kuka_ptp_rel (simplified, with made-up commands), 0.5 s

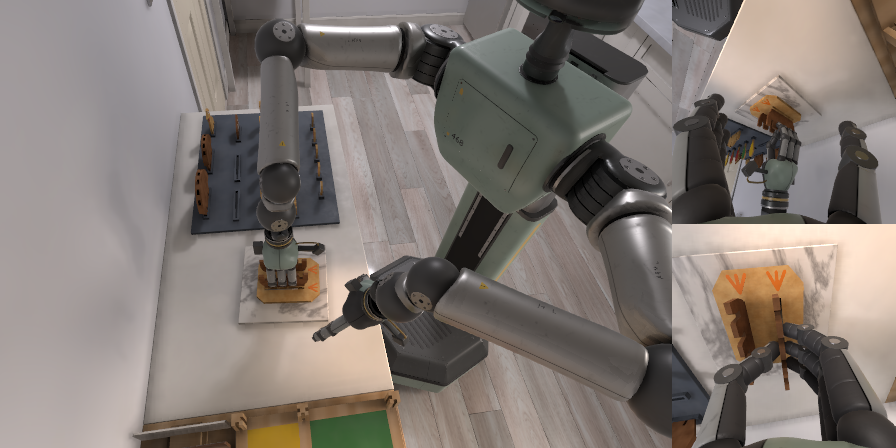R joints 103 22 -118 95 -62 9 102, 554 -98 87, 4 6 -100, 49 87 7, 0, tips 0 -12 145, 23 6 147, 0 6 147, -23 7 146. L joints 104 45 -105 117 -56 8 -2, 503 85 184, 10 -41 -90, 97 24 0, 126, tips 0 76 145, 23 -74 147, 0 -74 147, -23 -74 147. Torso joints 730. Base. Camera 725 344 954, -34 -48 -81, -84 53 4

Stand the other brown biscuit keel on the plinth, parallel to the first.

R: PTP_REL {A1 -0.80, A2 0.63, A3 0.11, A4 -0.17, A5 1.14, A6 -1.15, A7 0.19}
R: GRIP(0.0)
